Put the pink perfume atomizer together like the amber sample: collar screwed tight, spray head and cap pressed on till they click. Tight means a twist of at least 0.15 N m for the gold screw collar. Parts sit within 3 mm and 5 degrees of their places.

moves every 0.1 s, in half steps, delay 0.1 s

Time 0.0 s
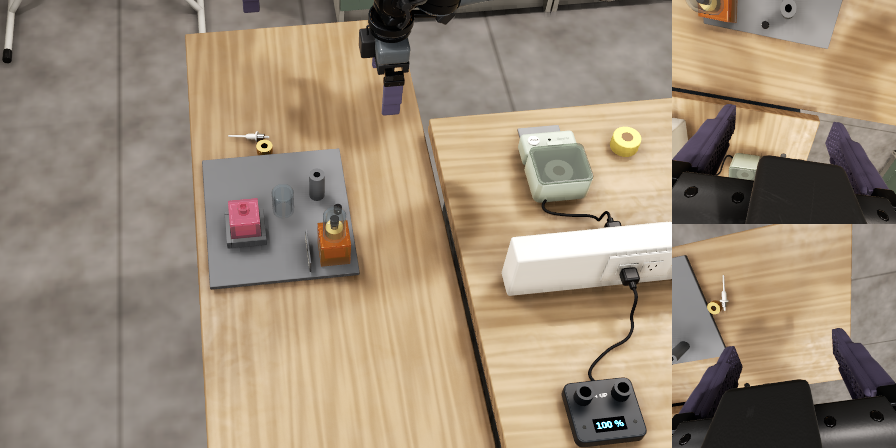C554 R465801600500600501489499599094e536753656 L525798536500600500489500599094e609753563

hold
B503497501
B512490505
B524481509
B534473513
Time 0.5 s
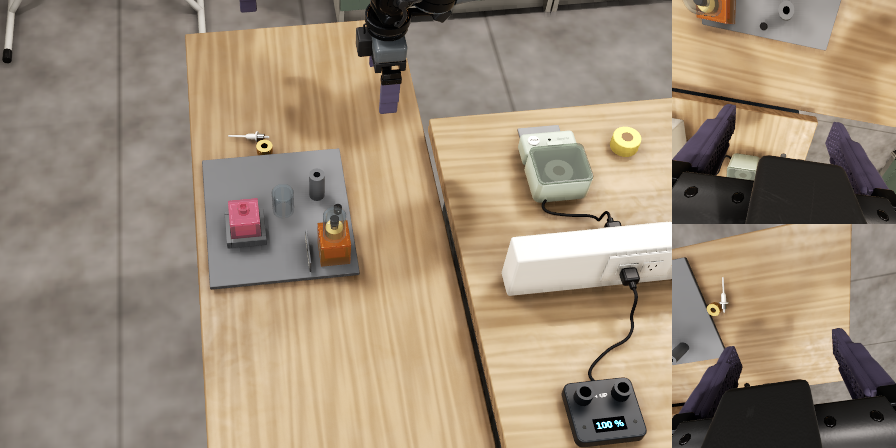C554 R462801601501600501488499599094e533753657 L522798538500600500488500599094e607753564

B541467515
B544465517
B543465517
B539469515
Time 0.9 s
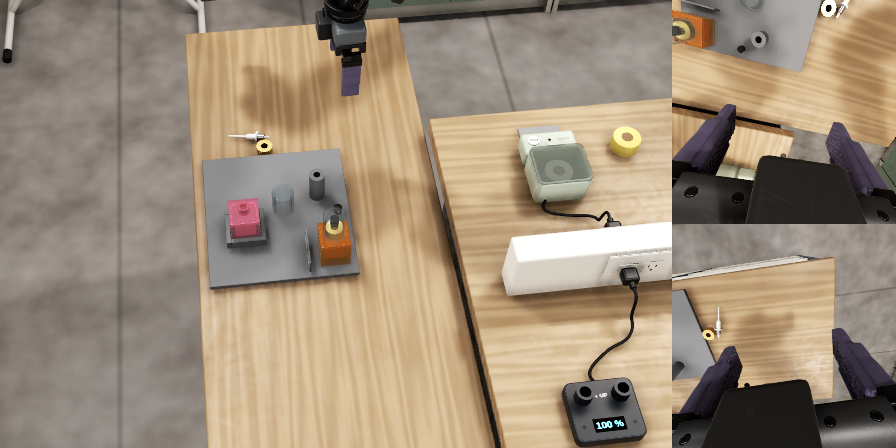C554 R442801608500600501483499599094e513753666 L505798548500600501483499599094e591753577

B531475512
B521483508
B509492504
hold
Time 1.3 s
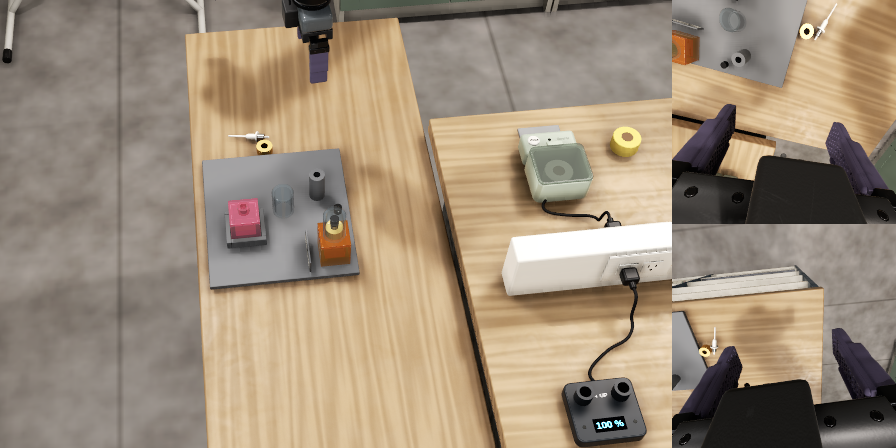C554 R429801612500600501480499598094e495753673 L494798554500600501480499598094e577753587

hold
hold
hold
hold
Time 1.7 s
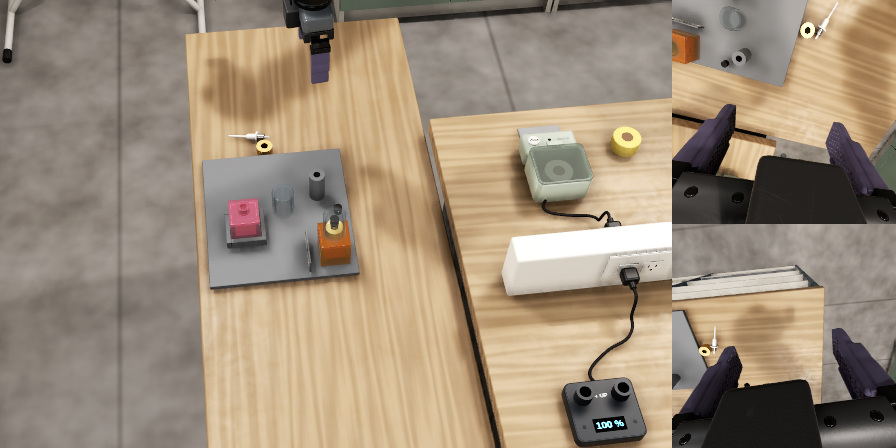C554 R430801612500600501480499598094e495753674 L495798554500600500480500598094e577753588

L484526504500510498460
L467554510500520498460
L448576518500524498460
L439590522500526498500
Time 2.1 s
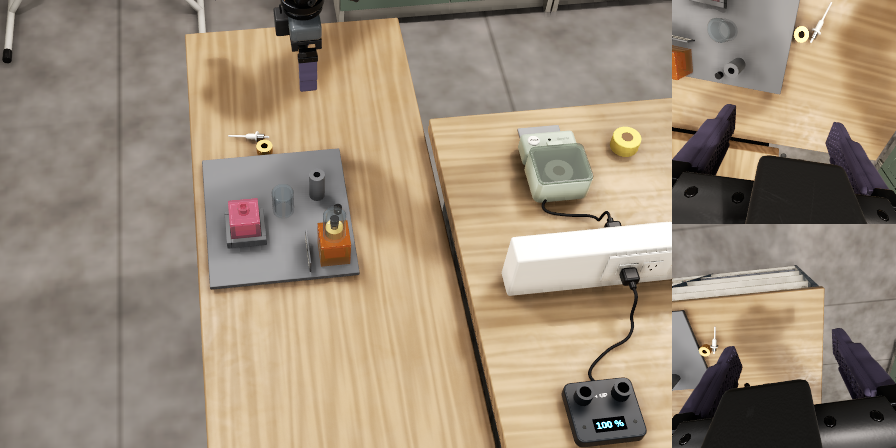C554 R430801612500600501480499598094e495753674 L490806555501600501489499599094e574755586

L435596521500524500460
L438598520500522500460
L439602520500520500463
L441602521500520500500
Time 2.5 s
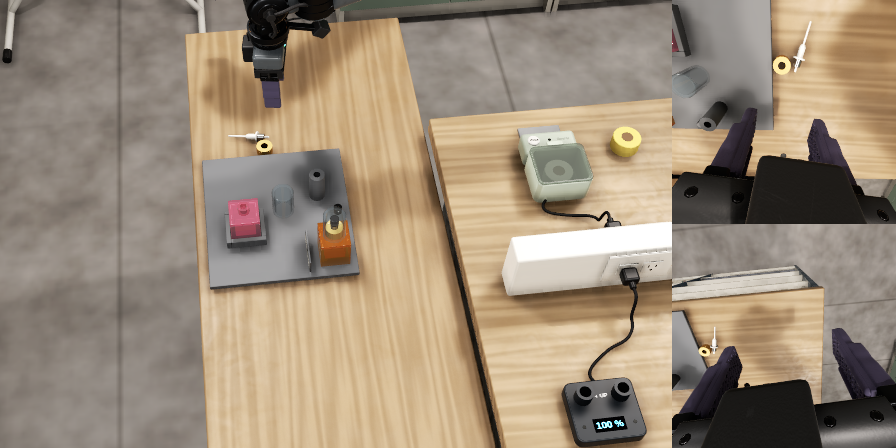C554 R430801612500600501480499598094e495753674 L476828560503600500508499600054e562758580

L447592522500514500500
L454576520500506500500
L468556513
L482540508
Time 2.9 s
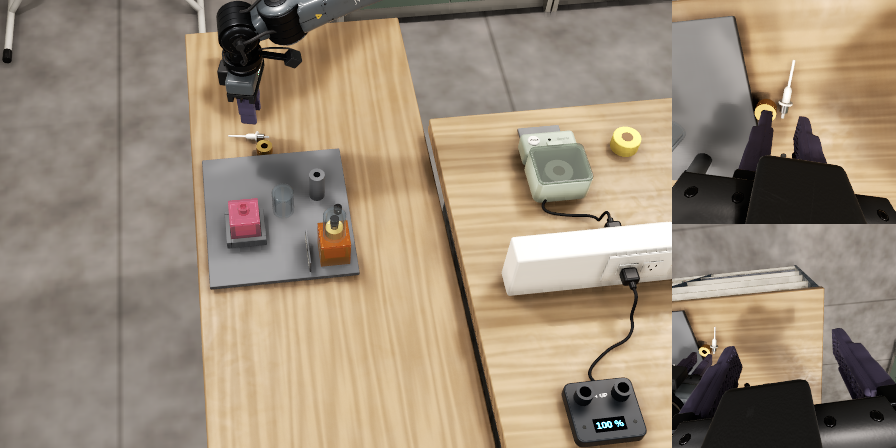C554 R430801612500600501480499598094e495753674 L466845563504600500516499599024e547760575

L493522502
hold
hold
hold
L498518501
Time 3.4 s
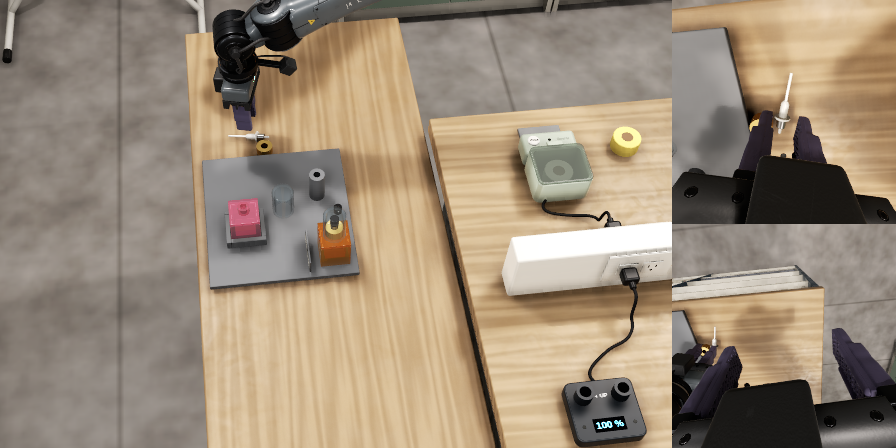C554 R430801612500600501480499598094e495753674 L463851564504600500516499599024e543760575

L496536501
L496544501
L500542500
L502534500
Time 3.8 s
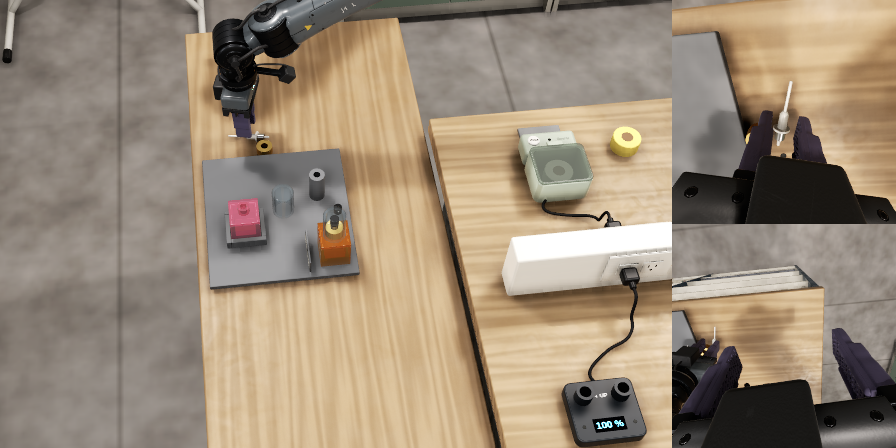C554 R430801612500600501480499598094e495753674 L463857564504600500516499599024e539760575

L502522500
L500510500
L500504500
hold
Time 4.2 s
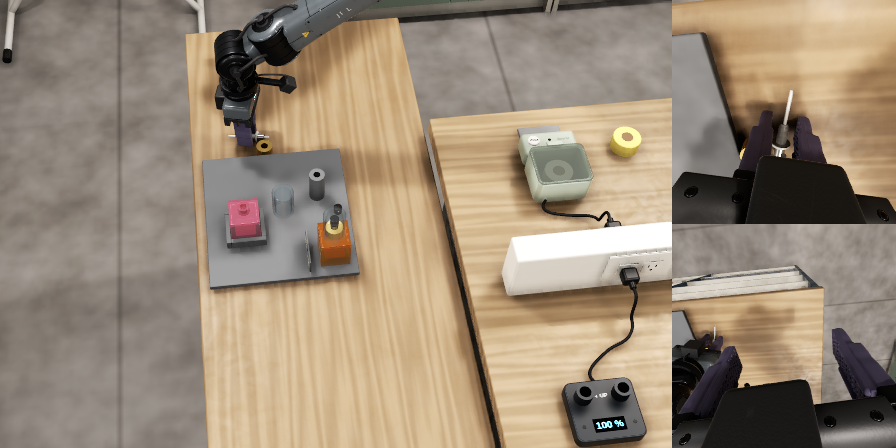C554 R430801612500600501480499598094e495753674 L463863564504600500516499599024e536760574

L500500500500500500476
hold
hold
hold
hold
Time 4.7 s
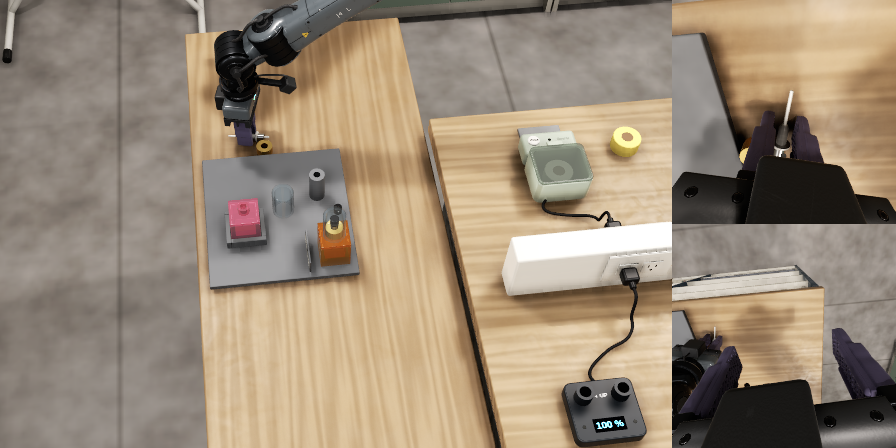C554 R430801612500600501480499598094e495753674 L463863564504600500516499599021e536760574

hold
hold
hold
L497494503500486500500
L494488507500472500500
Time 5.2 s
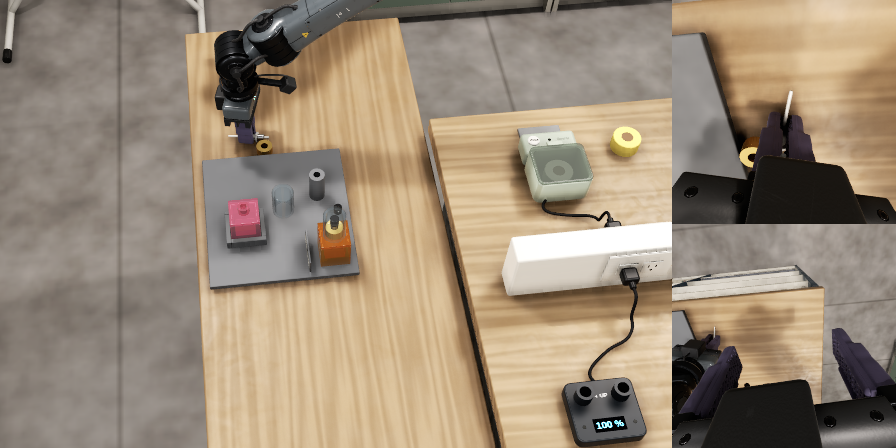C554 R430801612500600501480499598094e495753674 L463863564504600500515499599009e536760574

L489492510500458500500
L487498509500452500500
L490504508498462500500
L495510503498478500519
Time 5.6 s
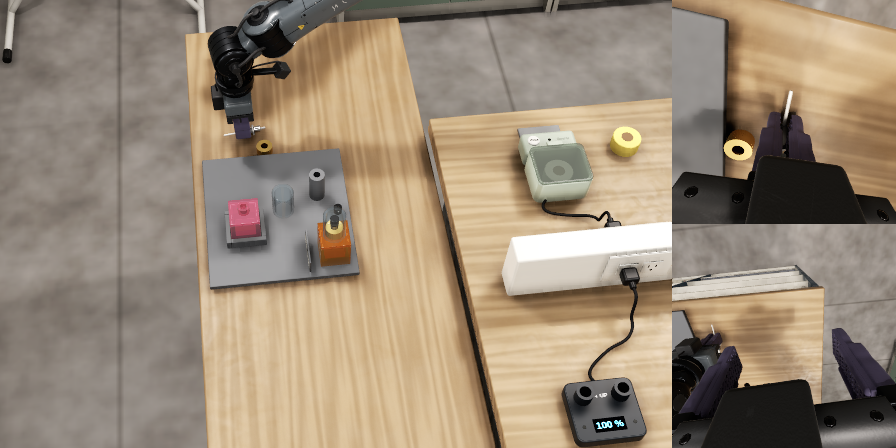C554 R430801612500600501480499598094e495753674 L461861567503600502483499599009e535760579

L498508501500490500500
hold
L500500498
hold
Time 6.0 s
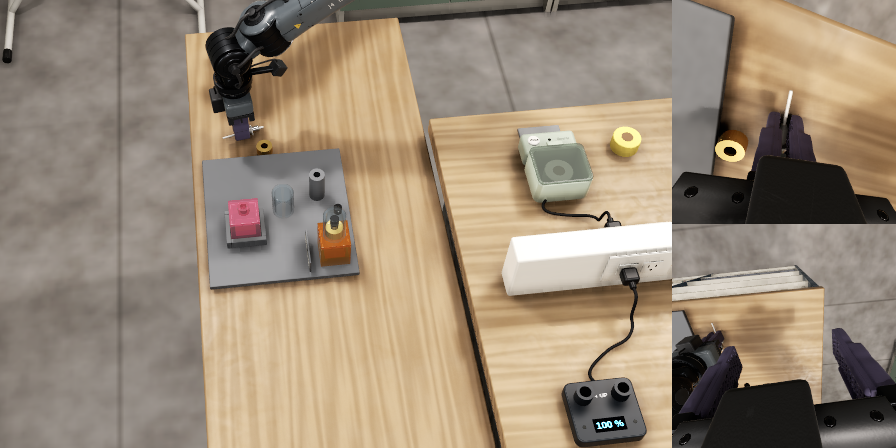C554 R430801612500600501480499598094e495753674 L460863567504600501476499597017e532759580

hold
hold
hold
L511498505498500510500
L525494508495500519500
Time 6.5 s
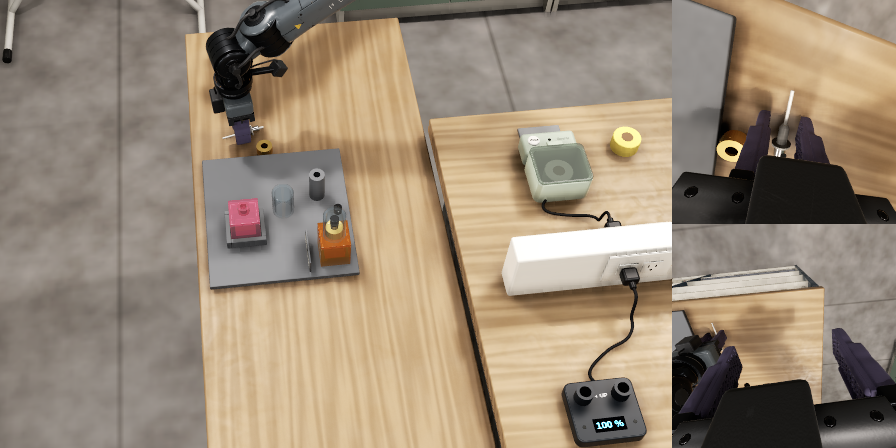C554 R429801612500600501480499598094e495753674 L460862567502600501476500597028e533759580

L538498511495500519500
L533500508495500519500
L523504508495500519500
L519508507496502516500
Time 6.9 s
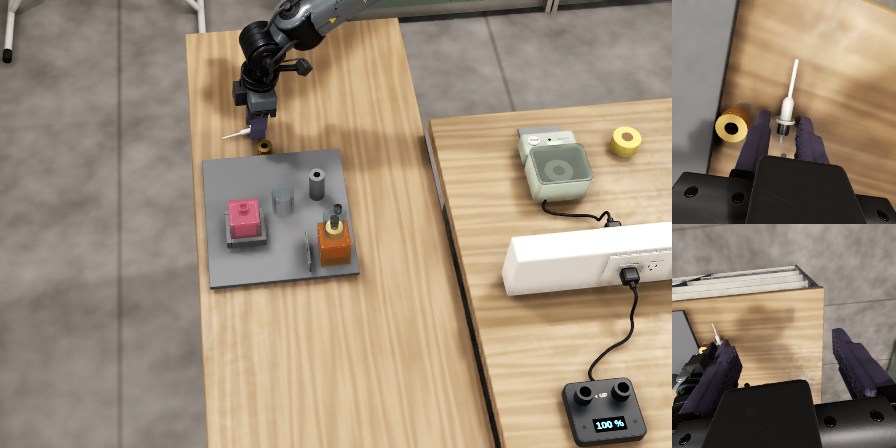C554 R430801612500600501480499598094e495753674 L467862569487599497476500597028e548760584

L510504502498502510500
L502500499499500504500
L500500500
L500500502500500500472
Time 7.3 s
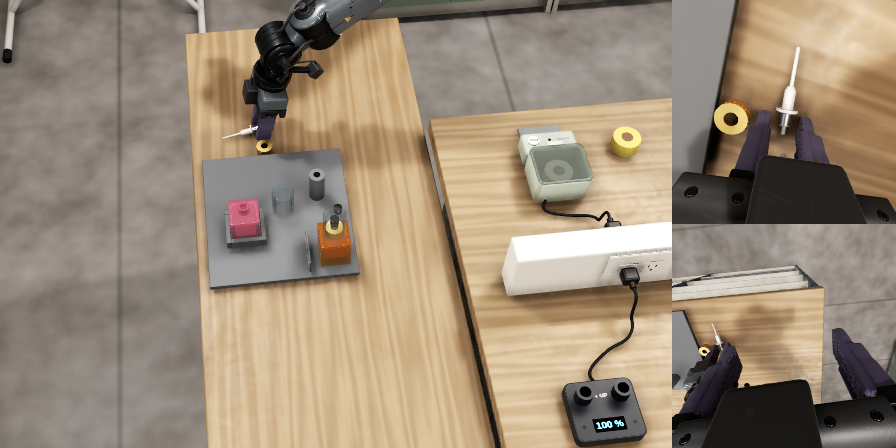C554 R430801612500600501480499598094e495753674 L469863569481598496477500597028e553760585

hold
L500500500
hold
hold
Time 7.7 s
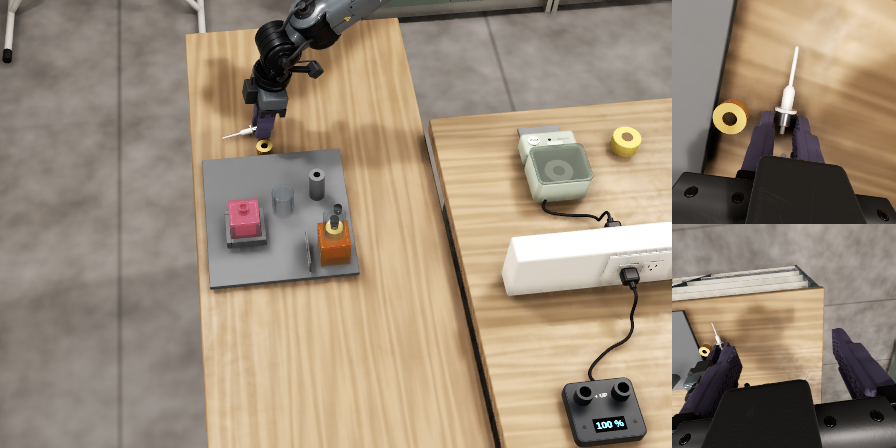C554 R430801612500600501480499598094e495753674 L469863570481598496477500597014e553760585

hold
hold
hold
L502476499501506496500
L503454497503516488500
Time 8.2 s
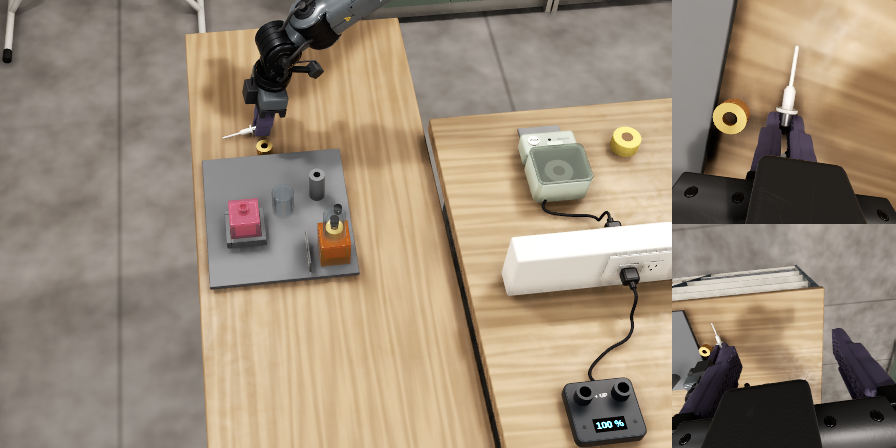C554 R430801612500600501480499598094e495753674 L469862570482598496478500597011e553760585

L504456491502534476500
L504464483503550464500
L504462466500556459500
L504456451494558457500
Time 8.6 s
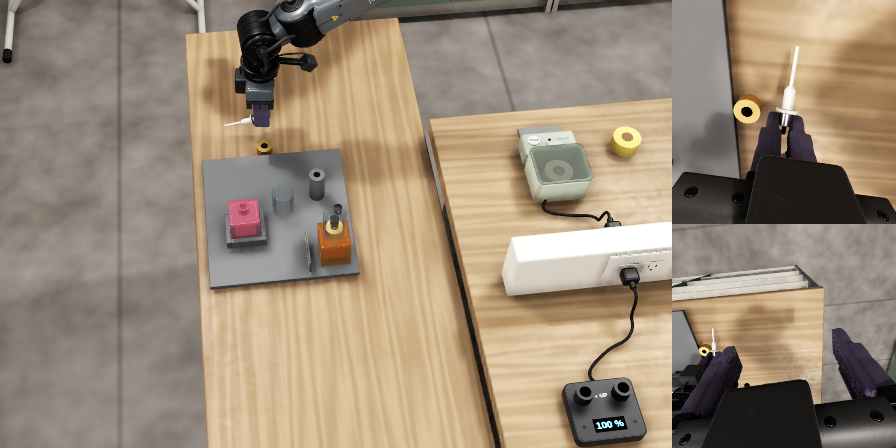C554 R430801612500600501480499598094e495753674 L471853566502600500507500600011e552760579

L502452435490558458500
L499448419485558459500
L500444409481558460500
L497442403476558463500
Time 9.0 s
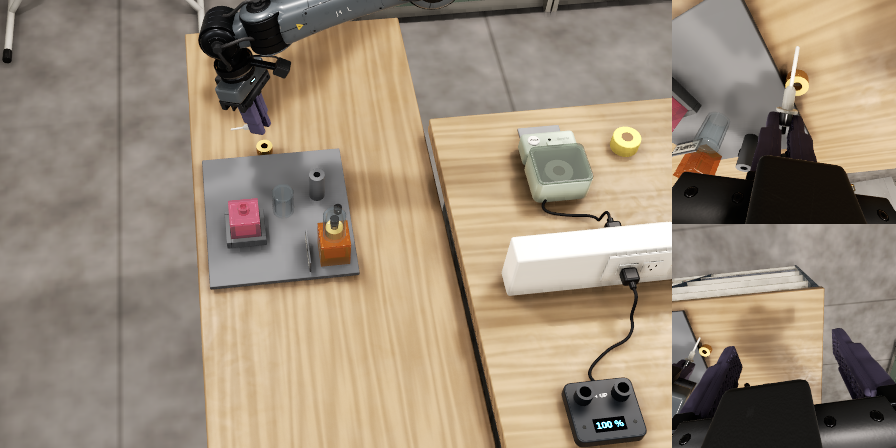C554 R430801612500600501480499598094e495753674 L471841551529594483550500587011e541759564

L494442400473558469500
L490444399470558472500
L487448402467558475500
L485452410464558479500
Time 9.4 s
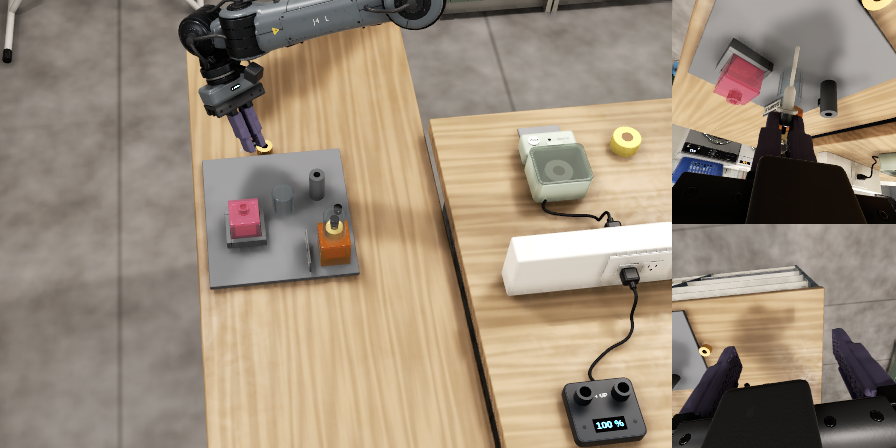C554 R430801612500600501480499598094e495753674 L469828528534579449583500556011e533754547

L485460420461556482500
L486470431462556489500
L486480447463554493500
L489486462464550495500
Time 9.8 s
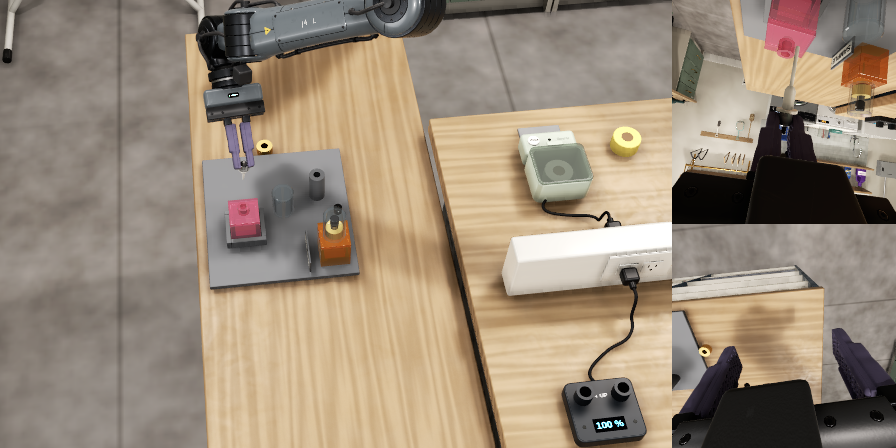C554 R429801612500600501480499598094e495753674 L465820511512556418599500515011e527743528

L489494477467546498500e442456476
L493504486473540502500
L496506493483526502500
L499504498494510501500
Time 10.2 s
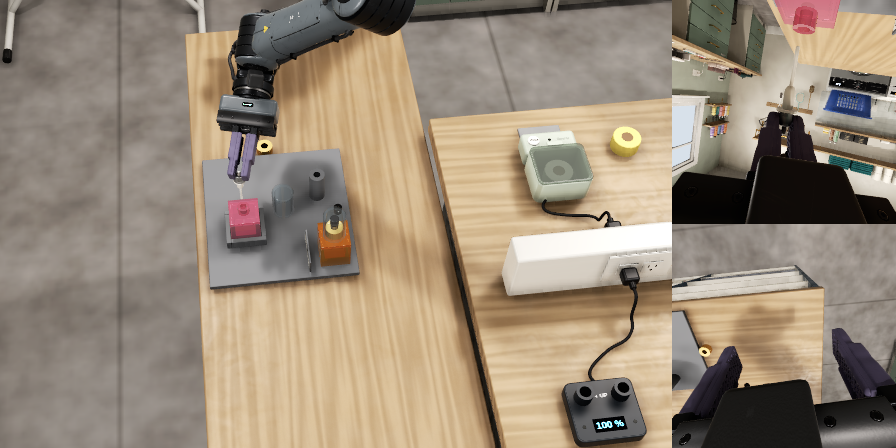C554 R429801612500600501480499598094e495753674 L462819507483535408598500482011e515733521

hold
hold
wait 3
L502504500
L502510500
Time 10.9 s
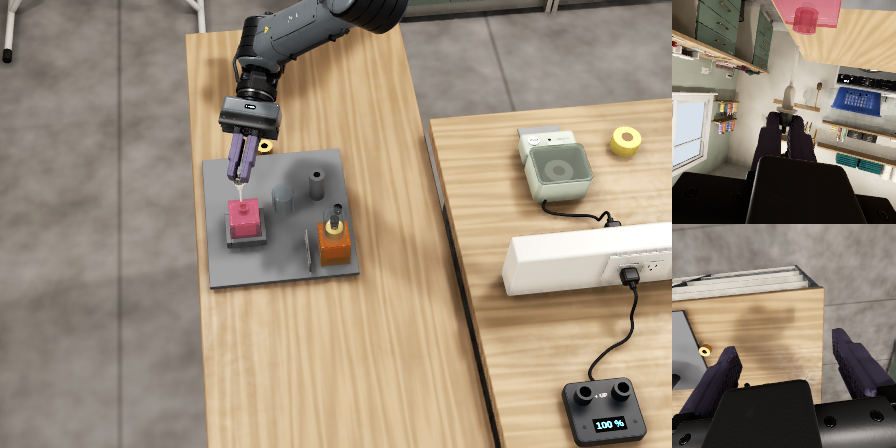C554 R430801612500600501480499598094e495753674 L462819507482534408598500480011e513732521

L502512500
L500510500
L500510500
L500512500
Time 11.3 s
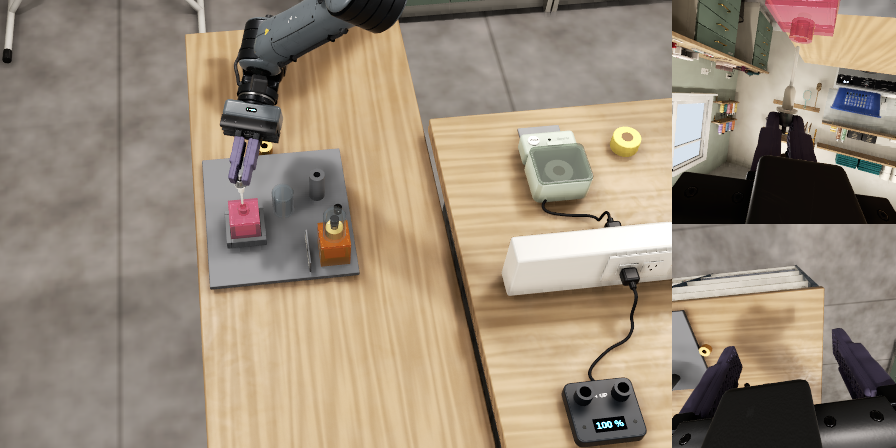C554 R430801612500600501480499598094e495753674 L463821506482534408598500480011e513733523

L500510500
L500508500
hold
L500502500
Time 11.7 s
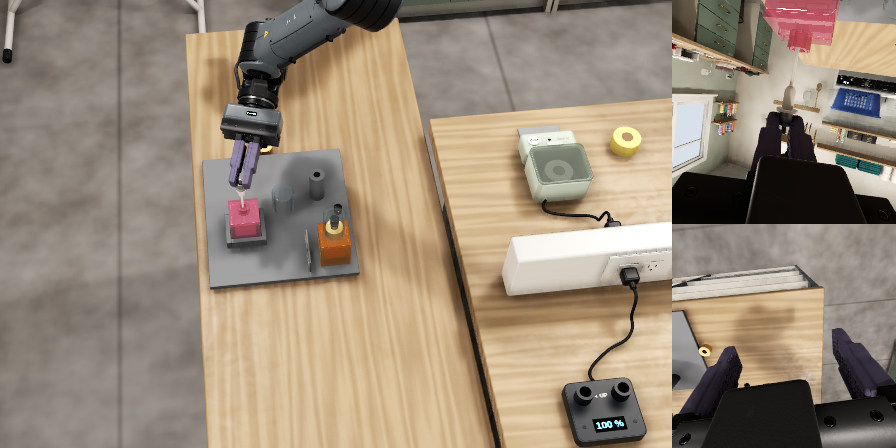C554 R430801612500600501480499598094e495753674 L463823506482534408598500480011e512734524

hold
hold
L500508500
L500516500
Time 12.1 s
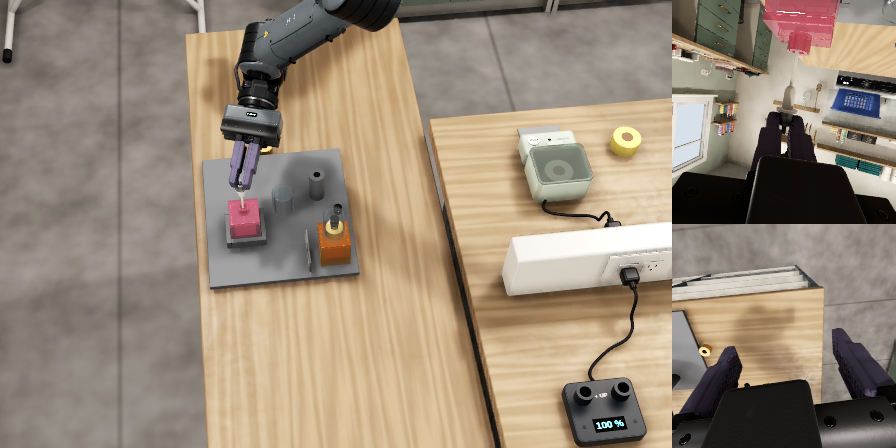C554 R430801612500600501480499598094e495753674 L463824506482534408598500480011e512734524

L500528502
L500536502
L500536502
L500532500
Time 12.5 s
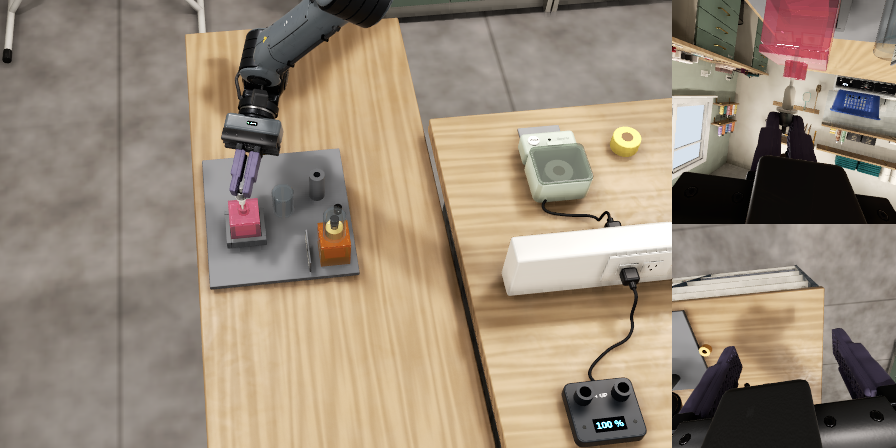C554 R430801612500600501480499598094e495753674 L463831507482533408598500480011e509736529

L502528500
L501524502
L500514502
hold
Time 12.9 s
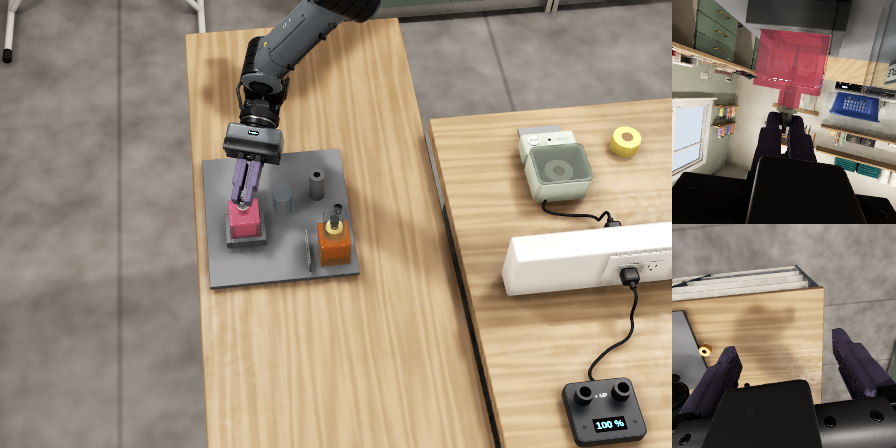C554 R430801612500600501480499598094e495753674 L463836507482533408598500481011e508740535

hold
hold
L498504500
L498506501
L500500500
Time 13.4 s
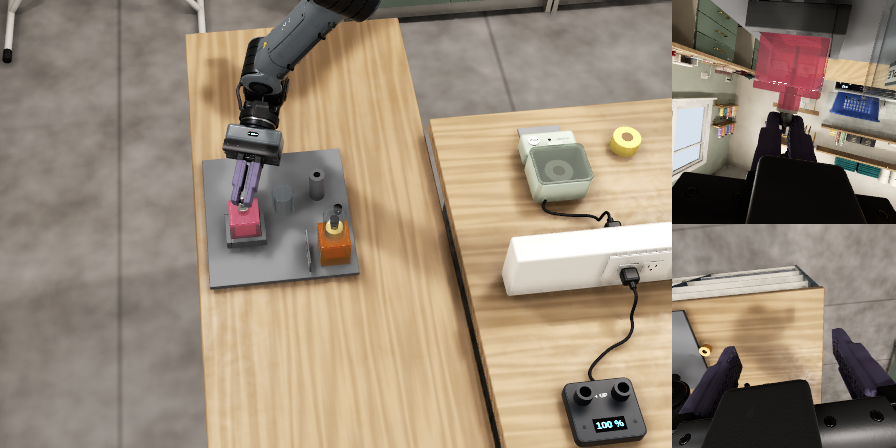C554 R430801612500600501480499598094e495753674 L463836507482533407598499481011e507740536

hold
L500500500
hold
hold
hold
L500500500500500500515
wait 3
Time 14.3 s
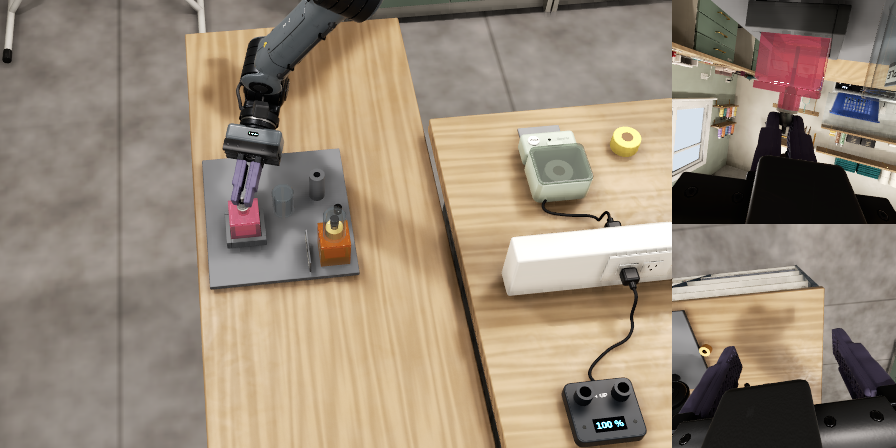C554 R430801612500600501480499598094e495753674 L463836507482534408598500480011e507740536

hold
hold
L500496500500500500522
L500478500
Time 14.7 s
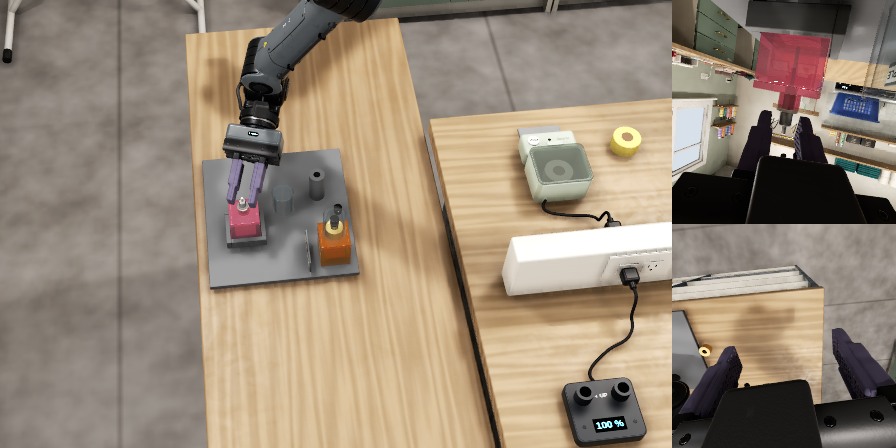C554 R430801612500600501480499598094e495753674 L463836507482534408598500480026e507740536

L501464504504498499500
L506478518522494495500
L509500537539490493500
L512512552545488493500
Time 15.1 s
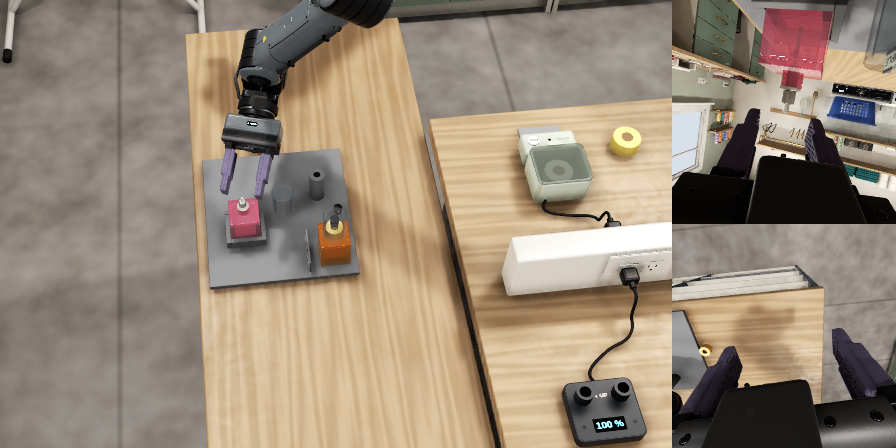C554 R430801611500600501480499598094e495753674 L463832508483537409598499482048e511736528

L511518563547488493500
L513522571548488495500
L514524578548488497500
L513528583548488497500
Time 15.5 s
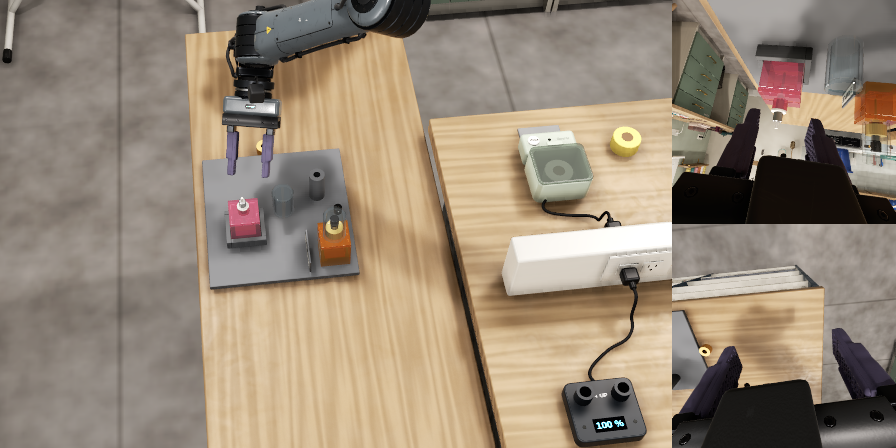C554 R430801612500600501480499598094e495753674 L466835522494571430600500491048e522738524

L512532587548488497500
L512532585548488499500
L511532581548488499500
L510530570547488501500
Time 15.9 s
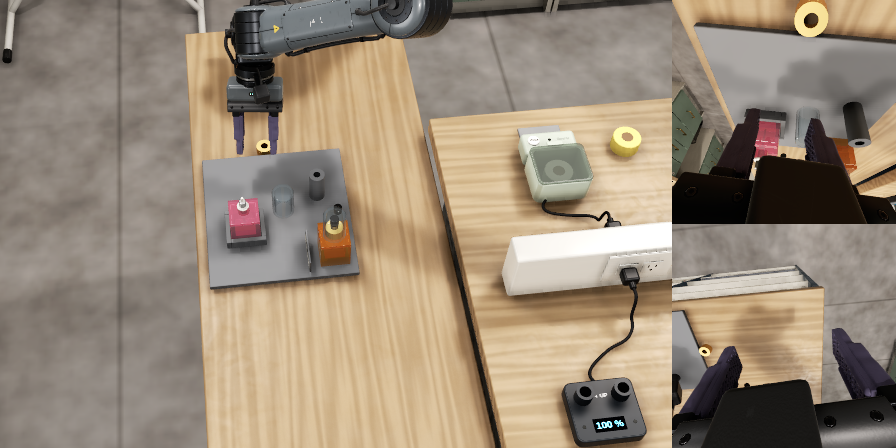C554 R430801612500600501480499598094e495753674 L468842538500590455600500499048e530744529

L506530561547488503500
L506530545540490504500
L503526532530492503500
L500514516516496502500
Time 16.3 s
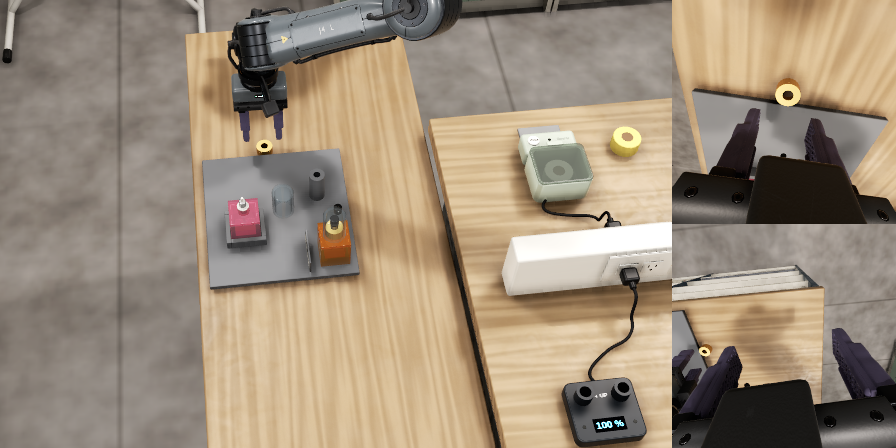C554 R430801612500600501480499598094e495753674 L470850554501600492600500509048e534747531

hold
hold
hold
L502520499
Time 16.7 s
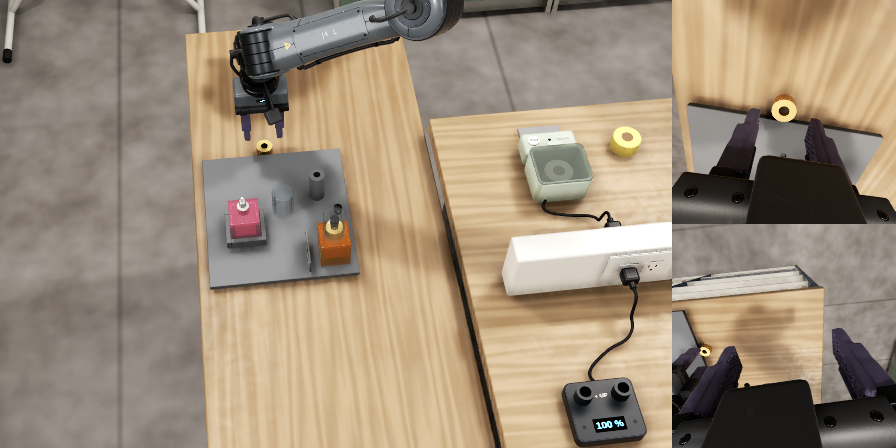C554 R430801612500600501480499598094e495753674 L470851556500600500599500511048e535747532

L503538497
L500544500
L496542499
L498534500
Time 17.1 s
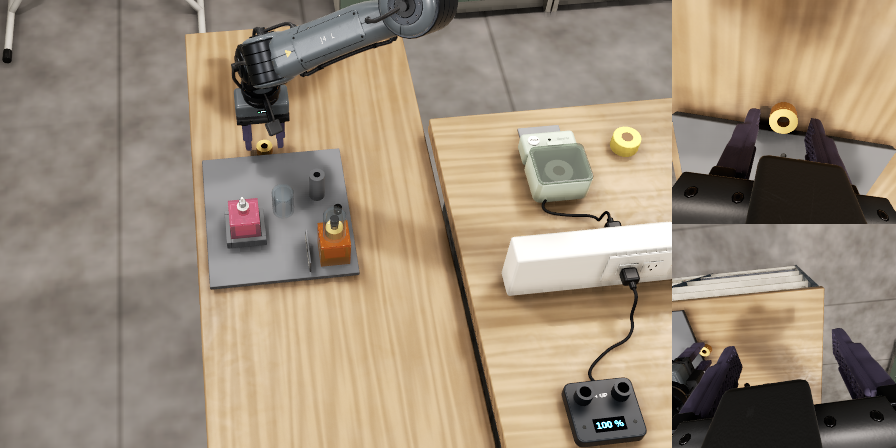C554 R430801612500600501480499598094e495753674 L470859556500600500599500511048e533748534

L498520500500500500500
L500508498
hold
L502502500
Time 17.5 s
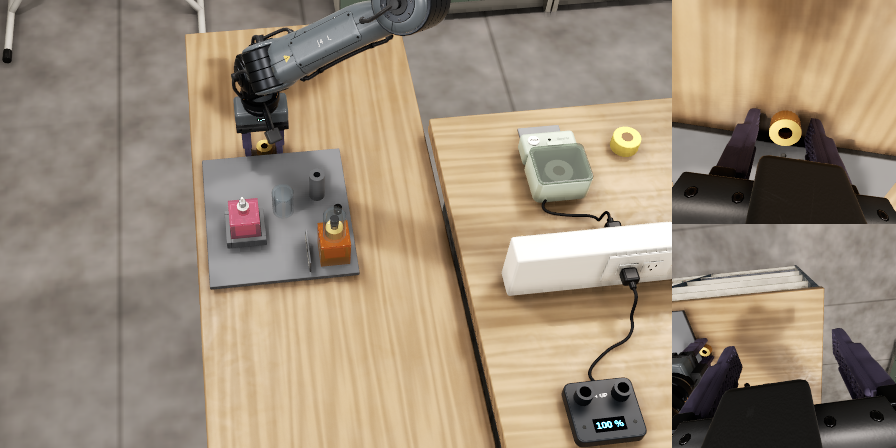C554 R429801612500600501480499598094e495753674 L470863556500600500599500511048e530749537

L500502502500500500460
L500500500500500500460
L500500500500500500460
hold
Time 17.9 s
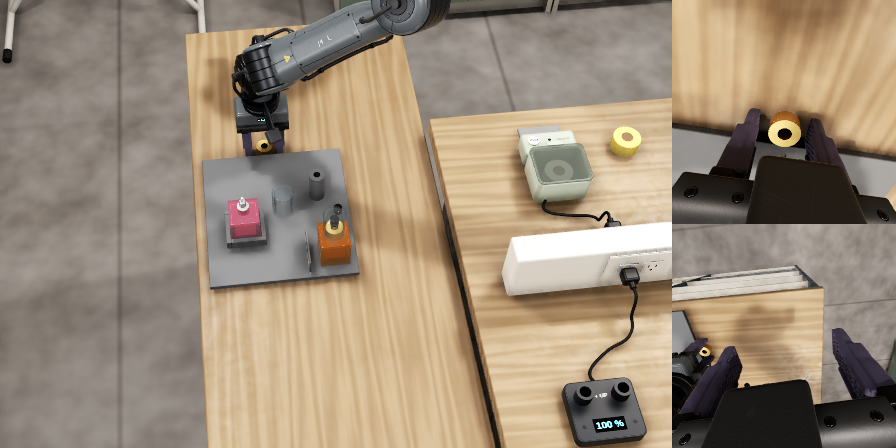C554 R430801612500600501480499598094e495753674 L470863556500600500599500511048e530749537

hold
L500500500500500500460
hold
hold
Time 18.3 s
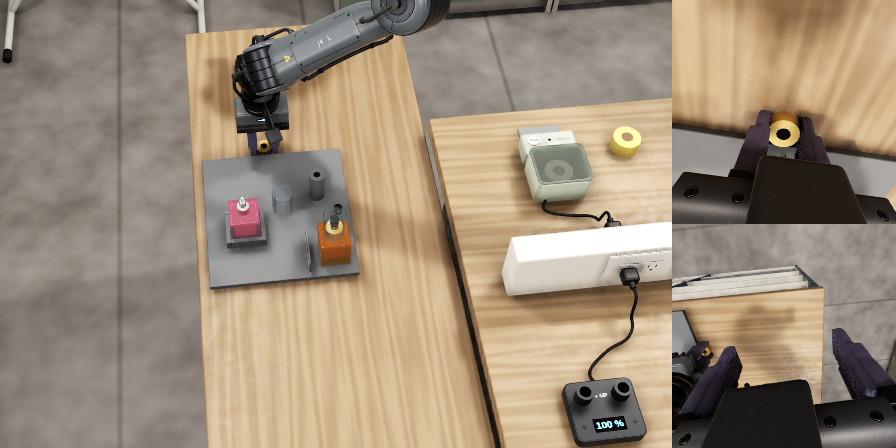C554 R430801612500600501480499598094e495753674 L470864556500600500599500511029e530749537

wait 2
L500478498500494500500
L499456496500482500500
L498458489500450500500
L498468483502418500500
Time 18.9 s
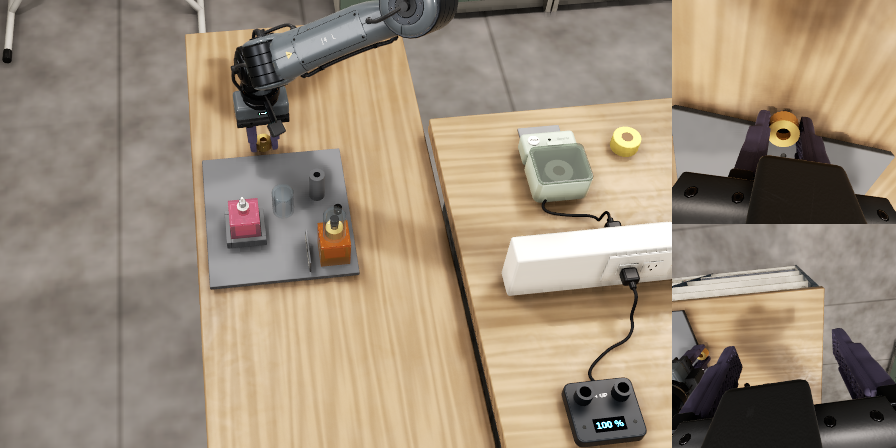C554 R430801611500600501480499598094e495753674 L470857555500600500597500522029e533748535

L497470470502406500500
L493466453500404498500
L490456440500404498500
L488448431500404500500
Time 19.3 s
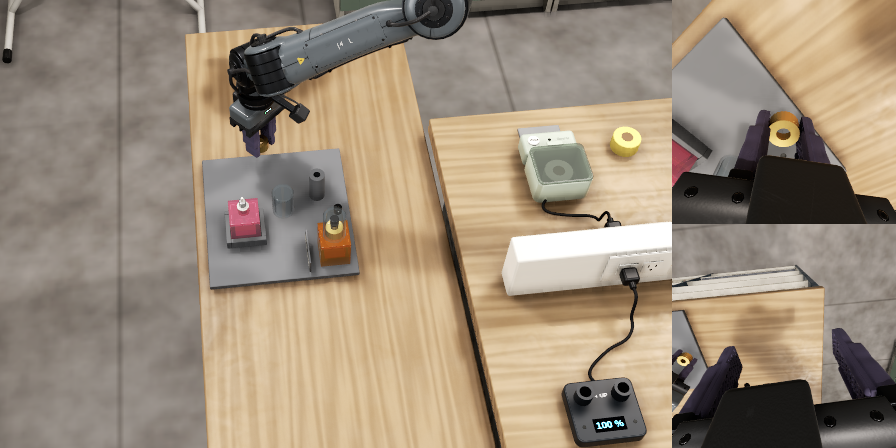C554 R430801612500600501480499598094e495753674 L470850547500600501558499581029e540751537

L490446421498404500500
L490448415499404498500
L487452412500402500500
L486456414500404500500
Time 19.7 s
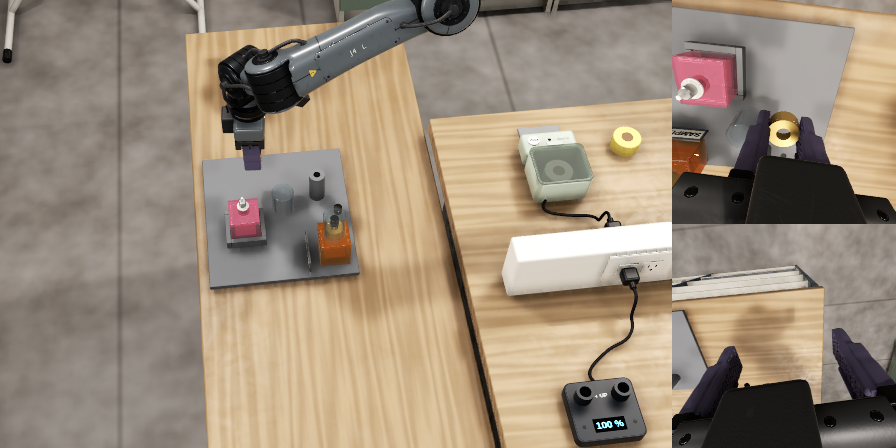C554 R430801612500600501480499598094e495753674 L468839533500600500497500600029e543753542

L488464423500404500500
L490470434498404500500
L491484446498404500500
L492498459500404500500
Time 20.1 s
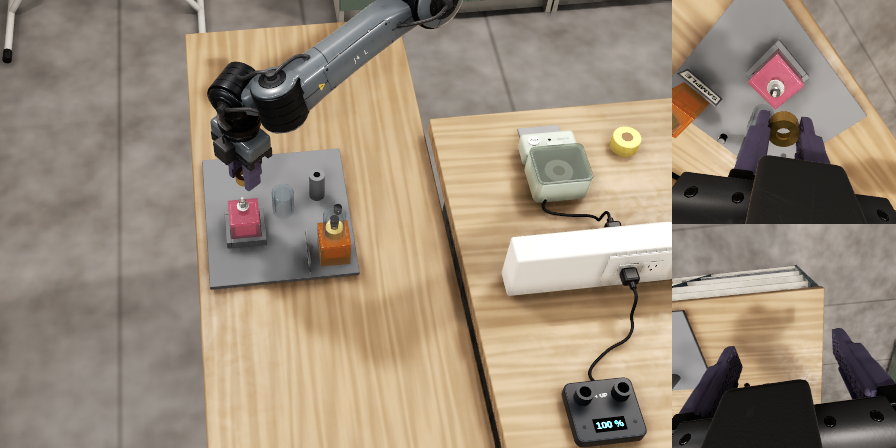C554 R430801612500600501480499598094e495753674 L465831515500600501424499565029e537755548

L494512474500414500500
L498524485498428500500
L497532495498458500500
L498530500498486500500
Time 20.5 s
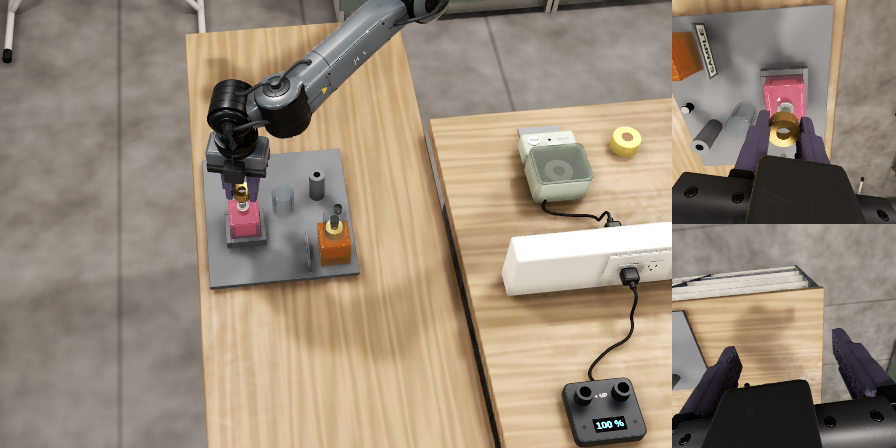C554 R430801612500600501480499598094e495753674 L464834510500600501401500510029e534756552

L499516498
L500506500
hold
hold
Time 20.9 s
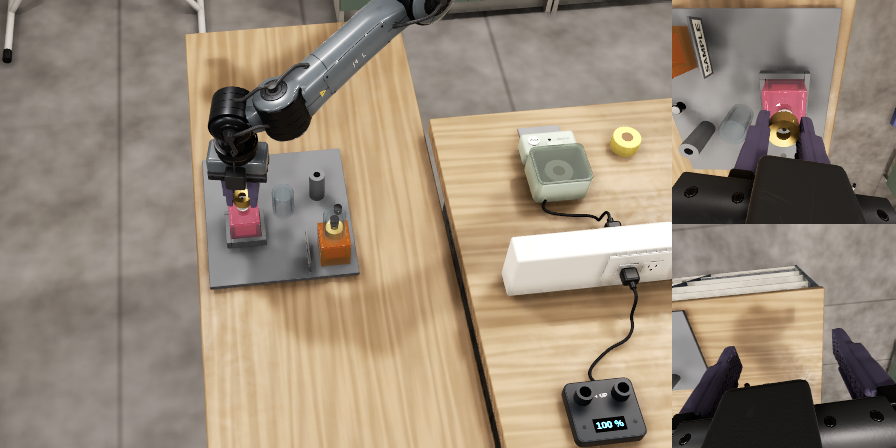C554 R430801612500600501480499598094e495753674 L464838510500600500400500508029e534756551

L498500500
L498504501
L497508503
L499508504
L500508502
